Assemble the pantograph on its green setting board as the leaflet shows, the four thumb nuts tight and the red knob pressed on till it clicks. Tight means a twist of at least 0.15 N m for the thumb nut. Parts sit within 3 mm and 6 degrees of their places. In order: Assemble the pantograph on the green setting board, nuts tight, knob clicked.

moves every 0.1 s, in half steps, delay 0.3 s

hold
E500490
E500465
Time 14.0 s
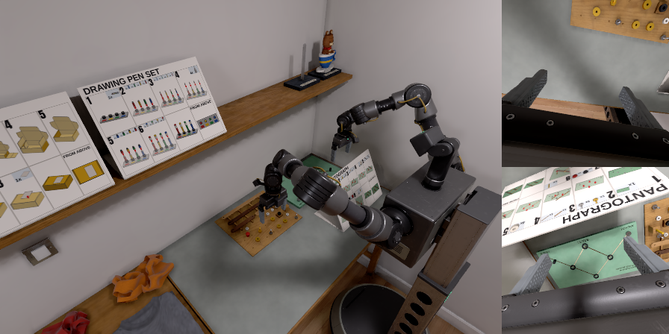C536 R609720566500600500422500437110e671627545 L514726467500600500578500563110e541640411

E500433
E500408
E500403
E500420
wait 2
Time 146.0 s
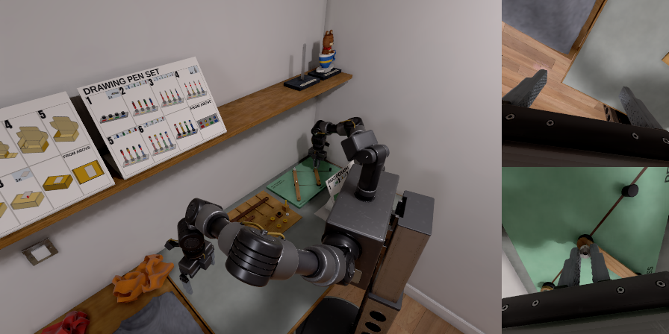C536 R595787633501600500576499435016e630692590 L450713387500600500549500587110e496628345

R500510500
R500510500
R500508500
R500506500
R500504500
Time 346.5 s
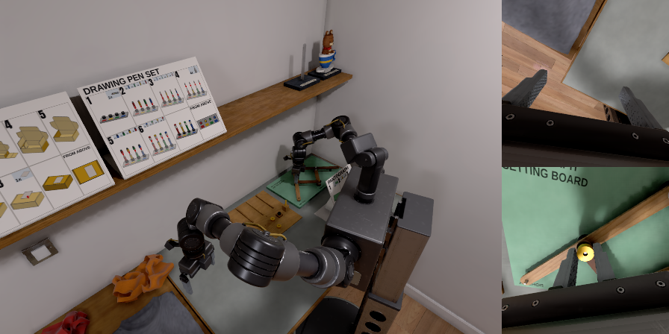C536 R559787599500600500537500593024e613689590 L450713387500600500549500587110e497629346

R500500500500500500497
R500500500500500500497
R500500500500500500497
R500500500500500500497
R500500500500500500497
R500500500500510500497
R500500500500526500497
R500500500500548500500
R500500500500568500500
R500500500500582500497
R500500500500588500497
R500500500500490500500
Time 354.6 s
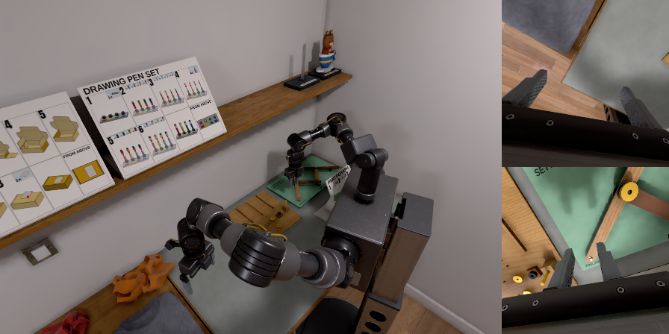C536 R548775570500600500583500556034e601684588 L450713387500600500549500587110e498630346

R457500394500494500500
R457502394498494499500e403494461
R458502396498494499500
R457504398497494501500
R460506402499494502500
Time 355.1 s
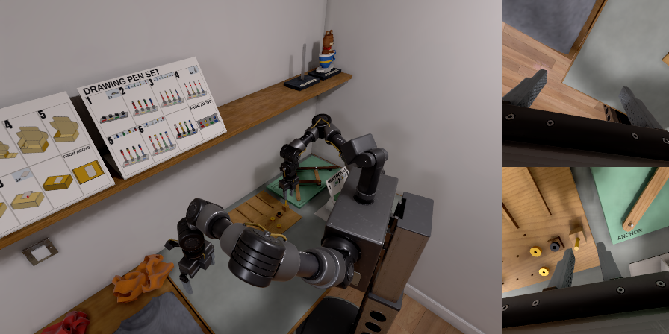C536 R538775545500600501580499560034e579682581 L450713387500600500549500587110e497630346

R462510410
R469516420500496500500
R475526438
R484532456e459520466
R489536472
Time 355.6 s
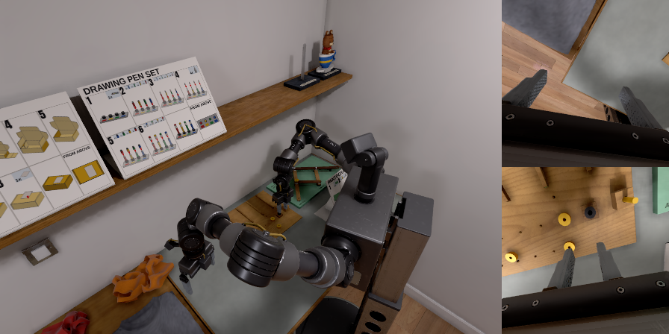C536 R528777522500600500578500563034e558684568 L450713387500600500549500587110e497629346

R495536484
R497532492
R499524497
R500516500
R502510501
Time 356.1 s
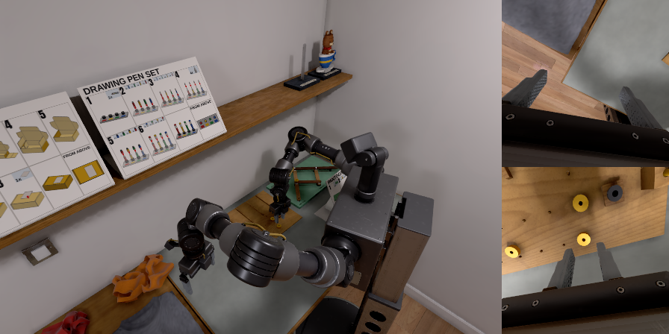C536 R526786515500600500577500563034e551690562 L450713387500600500549500587110e497629346

R500506500
hold
hold
hold
hold
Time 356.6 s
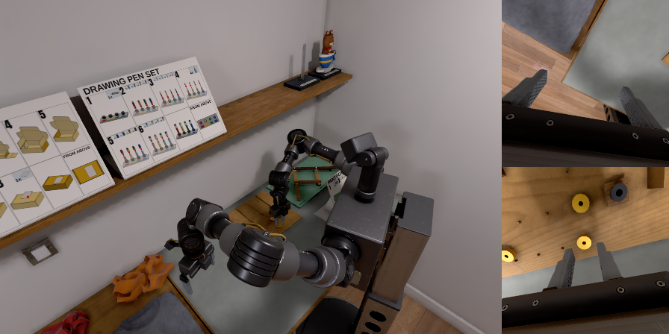C536 R526788515500600500577500563034e551692562 L450713387500600500549500587110e497629346

R500502500
R500506500
R500510500
R500510500
R500510500
R500510500
R500512500
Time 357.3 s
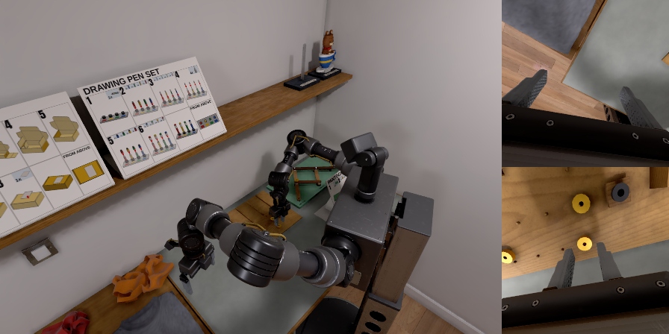C536 R526790515500600500577500563034e551693562 L450713387500600500549500587110e497629346

R500512500
R500512500
R500510500
R498510499
R498510499
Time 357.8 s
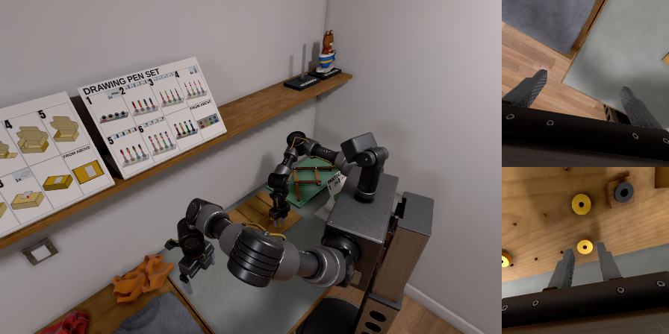C536 R525793514500600500577500563034e550696562 L450713387500600500549500587110e497629346

R500512500
R502512501
R502512501
R500510500
hold
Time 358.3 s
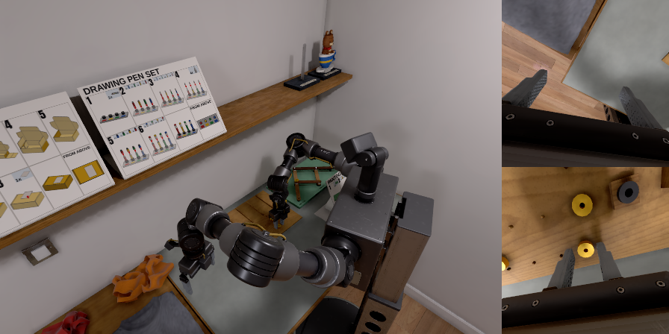C536 R525795514500600500577500563034e550698562 L450713387500600500549500587110e497629346

R498504499
hold
hold
hold
R502498501500500500466
